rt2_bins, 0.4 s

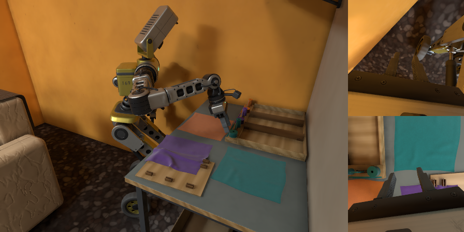R 418 -471 881, 37 -12 -92, -31 -95 0, 50. L 30 288 510, -8 14 -99, 11 -98 -15, 30. Base. Camera 173 -1263 1321, 2 90 -44, 100 -3 -1

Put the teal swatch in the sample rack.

0 112 92 126 127 123 87 139 128 128 128 128 128 128 185 128 128 128
